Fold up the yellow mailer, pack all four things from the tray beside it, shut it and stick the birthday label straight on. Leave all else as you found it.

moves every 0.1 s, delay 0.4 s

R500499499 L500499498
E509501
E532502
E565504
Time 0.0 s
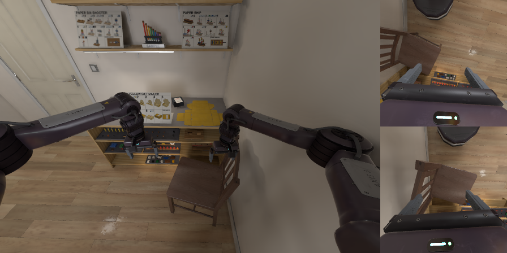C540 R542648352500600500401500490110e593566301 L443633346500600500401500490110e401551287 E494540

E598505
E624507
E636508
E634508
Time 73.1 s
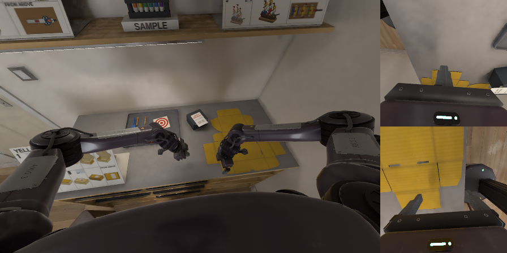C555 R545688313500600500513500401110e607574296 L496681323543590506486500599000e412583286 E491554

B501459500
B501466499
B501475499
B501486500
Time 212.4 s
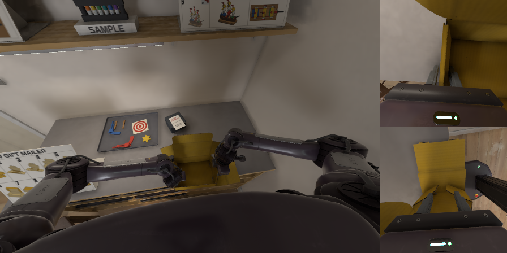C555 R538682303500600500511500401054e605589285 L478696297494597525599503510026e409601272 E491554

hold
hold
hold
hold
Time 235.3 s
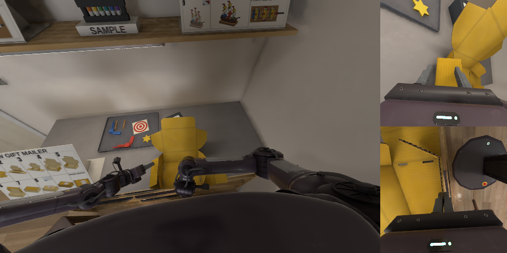C555 R495689281499599516509516402002e569613287 L443677307543567561581441507055e373573239 E491554

R501499499
hold
hold
hold
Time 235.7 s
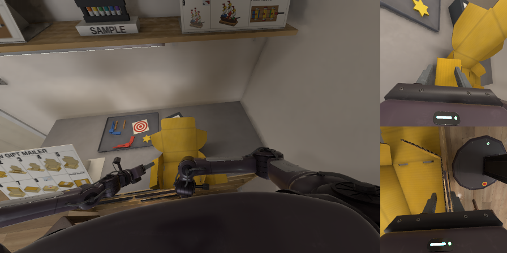C555 R495689281499599516508516402034e569613287 L443677307543567561581441507055e373573239 E491554

R500489497500499501500e493493511
R498477496e481474535
R500473496e473458548
R504474497500499499540e473453545 L501500500500500500540
R512483504498500499540e490458533 L503501499
R519493513496500499540e510463523 L506502498
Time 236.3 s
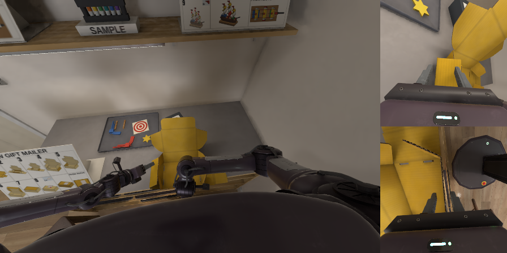C555 R494684280498599516509516402034e565608294 L443677307543567561581441507055e372572239 E491554

R523498519495500499540e521467516 L509503498
R524498522495500499540e526475509 L509503499
R523498522494500499540e530483502 L507504499
R522499521494500500530e530487499 L506504499501499500500
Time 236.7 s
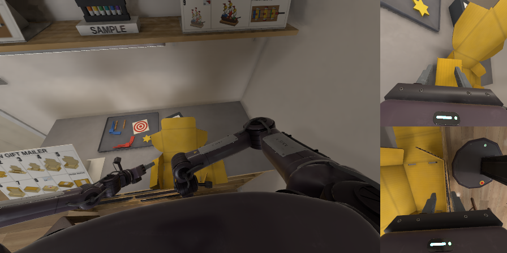C555 R499677282499599513510514401051e562590309 L445678307543567561581441507059e374573240 E491554

R521499522495500500500e528487498 L505505498
R521500522495500500500 L506506498
R520501523 L508507498
R519504521499500500500 L510510499499500501500
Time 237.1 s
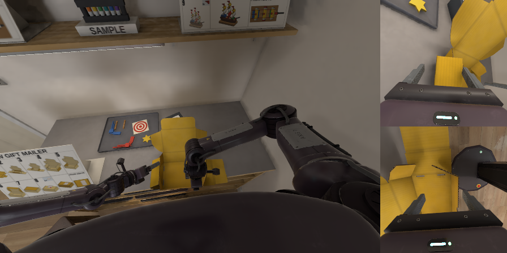C555 R508676292500600505510505401109e574581310 L447680307543566561580441507096e374576242 E491554

R518505520 L511513499
R517505520e514499494 L509515499
R512503514e510501495 L504514499
hold
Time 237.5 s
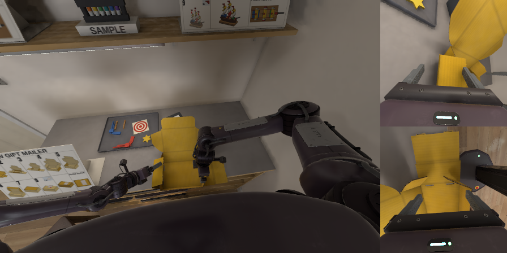C555 R516677302500600500510500400110e583577309 L451682307544565562579439507096e376579244 E491554

hold
hold
L494509497
hold
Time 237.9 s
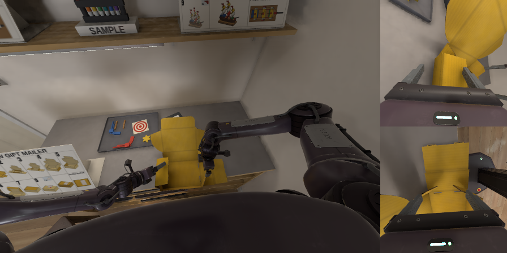C555 R520679308500600500510500400110e586577307 L454683308546564562578438506098e377582247 E491554

R499499500
R498499500
hold
hold
L497506497498500504461
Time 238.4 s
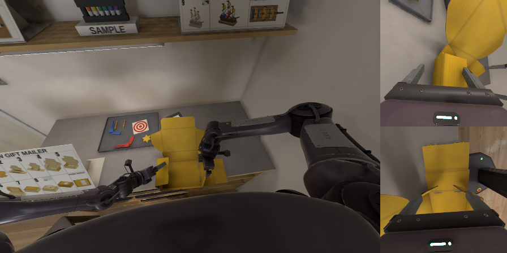C555 R520678308500600500510500400110e587577307 L454683308546564562578438506097e377582247 E491554

L500504498
L503502498
L505500498
L506498499
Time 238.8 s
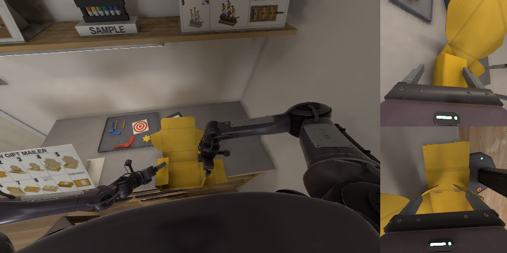C555 R520678308500600500510500400110e586577307 L454683308546564562578438506097e377582247 E491554

L503499498499500501500
L501501498
L502502498
hold
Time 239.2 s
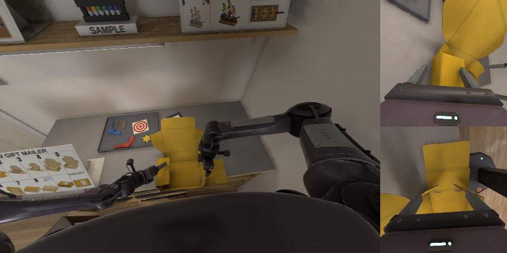C555 R520678308500600500510500400110e587577307 L458681308545565562579439507068e377582247 E491554

L501501498
hold
L501501498500500501500
hold
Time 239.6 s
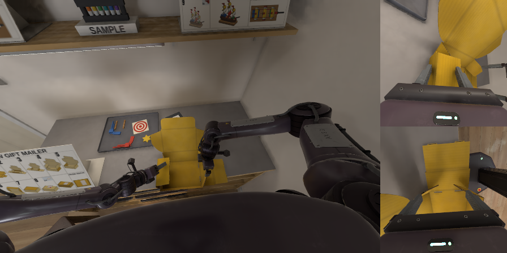C555 R520678308500600500510500400110e587577307 L459681308545565561579439507059e378581247 E491554

hold
R501502499
R502504498
R502504498
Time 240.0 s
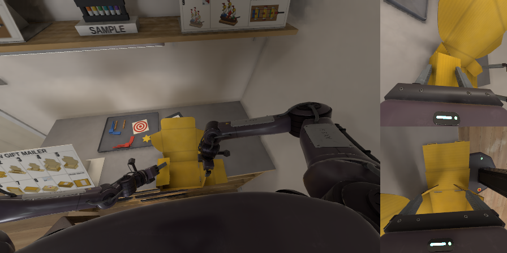C555 R520678308500600500510500400110e587577307 L459681308544565562579439507059e378582247 E491554

R502504498500500500488
R501503497
R501502495
R501502495499500500500
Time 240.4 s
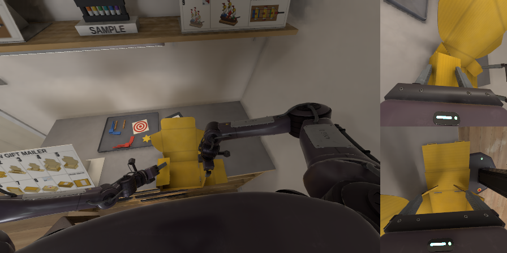C555 R520680308500600500510500400110e587577306 L459681308544565562579439507059e378582247 E491554

R501502495498500500488
R501503494
R501503495
R501503495
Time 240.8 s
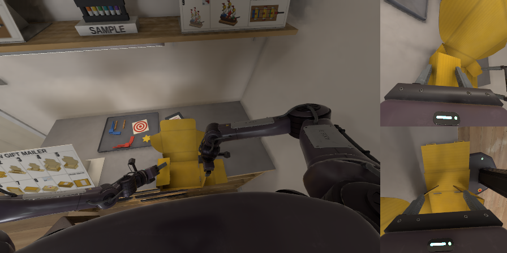C555 R521680307500600501510501400098e587578306 L459681308544565561579439507059e378582247 E491554

R501503495498500500486
R501504495497500500500
L500500499
R500504497498500499500
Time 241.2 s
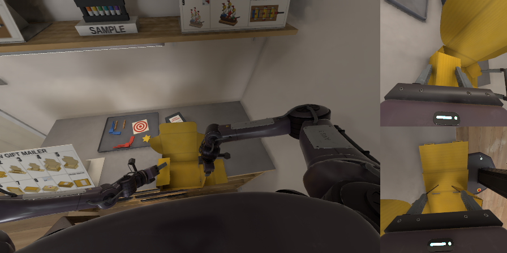C555 R521681306500600500510500400086e587578306 L459681308544565561579439507059e378582247 E491554

R500505497497500499486
R500505497
R501504498498500501500
R501504498498500501500
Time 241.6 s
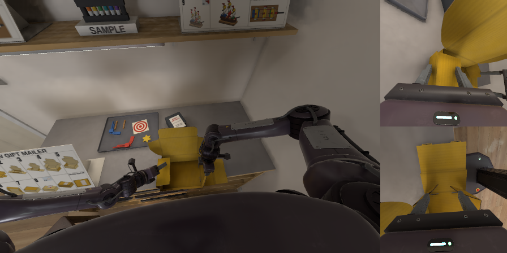C555 R521681305501600498509498400071e586579306 L459681308544565561579439507059e378582247 E491554

R500505499498500500500
R500505499
hold
hold
